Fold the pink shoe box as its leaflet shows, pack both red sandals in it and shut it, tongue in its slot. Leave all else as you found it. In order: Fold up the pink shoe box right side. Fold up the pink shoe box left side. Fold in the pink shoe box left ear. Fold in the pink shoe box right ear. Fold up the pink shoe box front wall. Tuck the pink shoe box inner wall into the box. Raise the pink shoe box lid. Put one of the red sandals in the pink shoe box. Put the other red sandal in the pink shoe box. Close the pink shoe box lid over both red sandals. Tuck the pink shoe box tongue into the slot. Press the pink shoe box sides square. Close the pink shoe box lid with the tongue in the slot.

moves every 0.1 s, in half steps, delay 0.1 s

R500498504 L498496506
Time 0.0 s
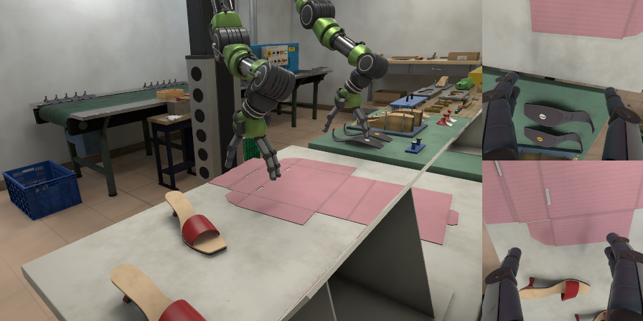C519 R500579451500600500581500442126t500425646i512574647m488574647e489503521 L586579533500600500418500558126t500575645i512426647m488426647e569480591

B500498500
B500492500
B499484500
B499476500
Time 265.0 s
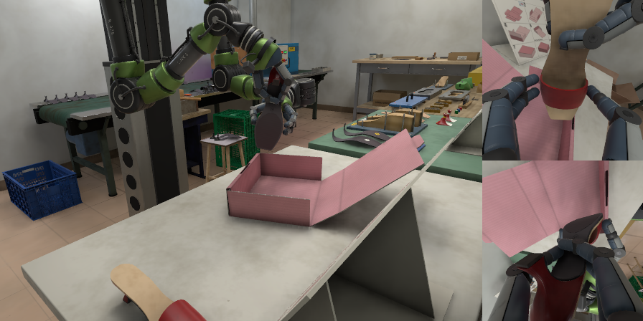C519 R520536463533594511417524551000t500493641i512502641m488513645e418534491 L515554469476531408404479518070t500544646i512457647m488457647e483533576

Lt500500499i500505500m500505500
Lt500501500i500505500m500505500
Lt500499500i500500499m500500499
Lt500484498i500509499m500509499
Lt500470493i500519496m500519496
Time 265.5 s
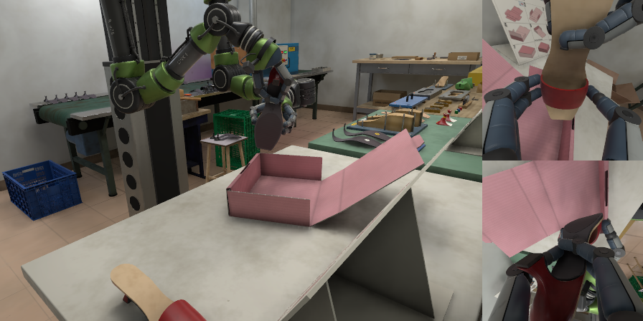C519 R520536463533594511417523551000t500493641i512502641m488513645e418534491 L515554469476531408404479518064t500542646i512460647m488462647e483533576

Lt500462488i500528494m500528494
Lm500528493
Lt500464488i500530493m500531492
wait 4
Rt500507497i500502501m500491496
Rt500488504i500520506m500509502
Rt500464506i500538507m500529503
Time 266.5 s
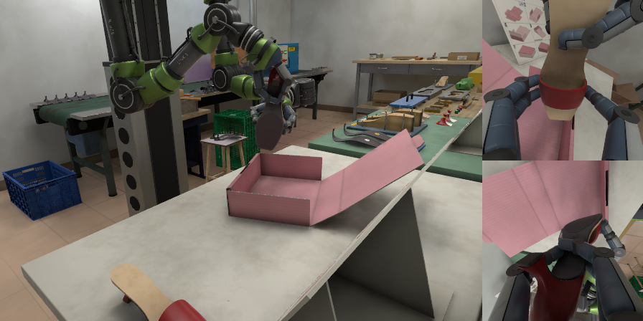C519 R520536463534594511417524551000t500493641i512503641m488513645e418534491 L515554469476531408404480518059t500538645i512461646m488462646e483533577

Rt500456505i500545506m500538502
Rt500463501i500544502m500535499
Ri500539496m500523497
R498502504i500534495m500511498
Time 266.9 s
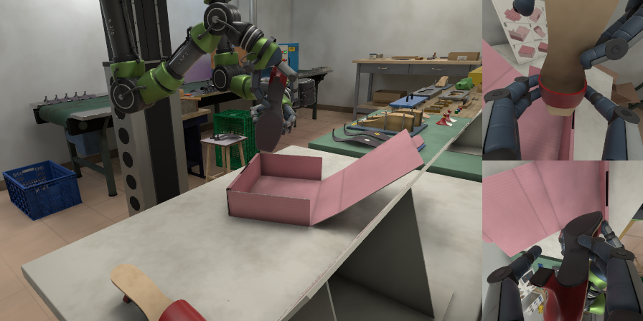C519 R520536462533594511417524551078t500450646i512540647m488551647e418534491 L515554469476531408404480519059t500538644i512461646m488463647e483533577

Ri500530494m500502499
Ri500501500m500498501
Ri500488503
Ri500485504
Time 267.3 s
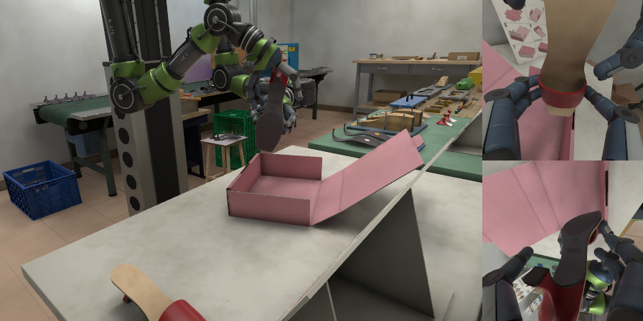C519 R520536463533594511417523551099t500445645i512566644m488556646e418534491 L515554469476531408404479518059t500538644i512461647m488463646e483533576

Ri500491502m500499500
hold
hold
hold
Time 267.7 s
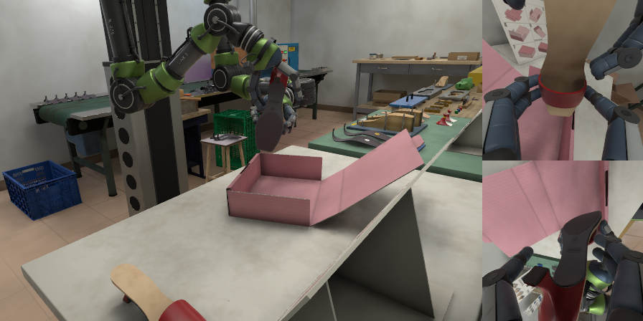C519 R520536463533594511417523551092t500445645i512555647m488554647e418534491 L515554469476531408404479518059t500538644i512461647m488463646e483533576

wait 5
R484488490500502500500
R468478478500506500500
R458472464500508498500
R458474460500508498500
R460478456500512500500
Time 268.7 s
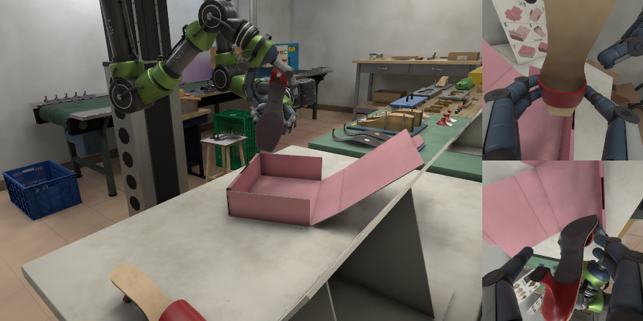C519 R516534459534594510419524553092t500445645i512555647m488554647e417534491 L515554469476531408404479518059t500538644i512461647m488463646e483533576

R462482456500518502500
R464484456500522500500
R466488454500522500500
R466490454500522500500
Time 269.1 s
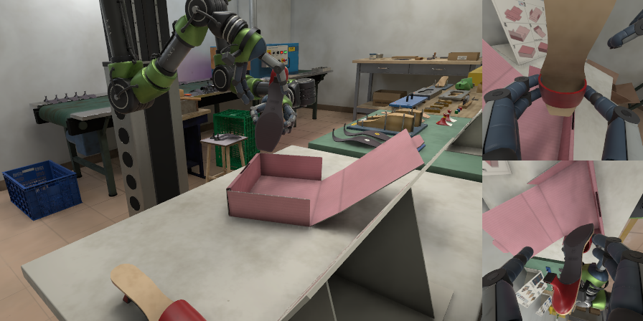C519 R510530452535593508424524560092t500445645i512555647m488554647e416534491 L515554469476531408404479518059t500538644i512461647m488463646e483533576

R470496452500522500500
R486514442504526504500
R504536430508532506500
R518550416512536506500
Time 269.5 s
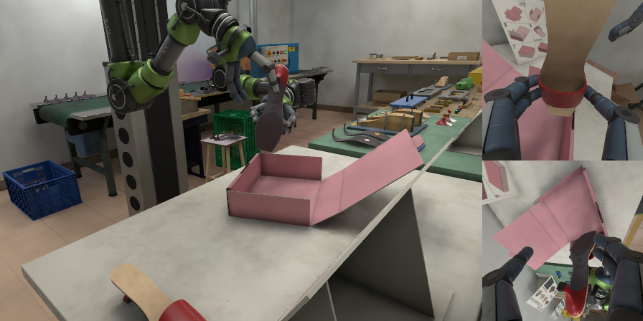C519 R505531441535594504434522572092t500445645i512555647m488554647e417534490 L515554469476531408404479518059t500538644i512461647m488463646e483533576

R520556408512538506500 L498500500
R514556402512540506500 L498502492498502490500
R506556400512540506500 L496506486496506478500
R502552400510540506500 L494508480492508468500
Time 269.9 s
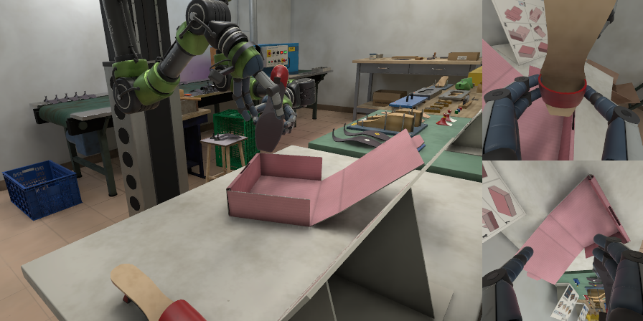C519 R509540425532595504451513586092t500445645i512555647m488554647e424533484 L515554468476531408403482519059t500538644i512461647m488463646e484533576

R500548398510538506500 L494508480492510466500
R498550402508538506500 L494508480492510466500
R496552404508538506500 L494506480492510466500
R490554404508540506500 L492508482492510466500
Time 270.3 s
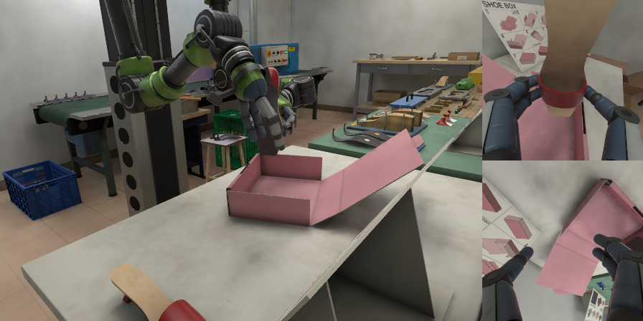C519 R509550408529596503471506596092t500445645i512555647m488554647e430531477 L514556464477532408403502525059t500538644i512461647m488463646e485533574

R484548404506540506500 L492508484492512466500
R476544404506540506500 L492510484492514466500
R472542406506538506500 L494508484492514468500
R468540406504538506500 L494506484492514468500
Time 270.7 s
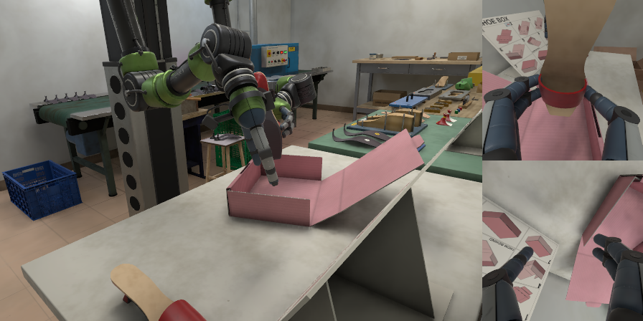C519 R506558391526596502494500600092t500445645i512555647m488554647e435528468 L513558461477532408408523531059t500538644i512461647m488463646e486533572

R464538406504538506500 L492506484492514468500
R456534408502538506500 L490506484492516468500
R450532410502538506500 L488506484492516468500
R444532412502538506500 L488504486492516468500
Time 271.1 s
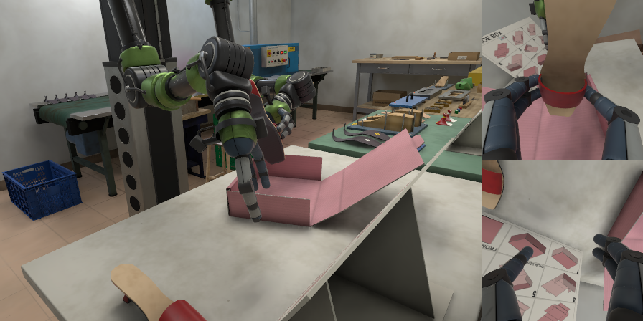C519 R501565376524597499514497599092t500445645i512555647m488554647e437525462 L512559458475532409415539536059t500538644i512461647m488463646e487532570

R444530418502536506500 L490504488494516470500
R460520444500524504500 L494502492496512480500
R478508474 L496500496498506490500
hold
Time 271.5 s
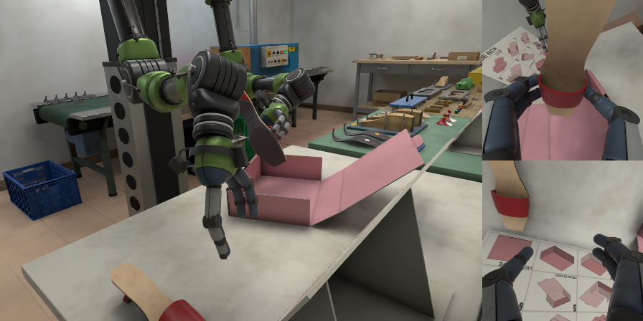C519 R492570361520598496534496594092t500445645i512555647m488554647e439520452 L510561455472533410428555542059t500538644i512461647m488463646e488532568

L500498504
hold
hold
hold
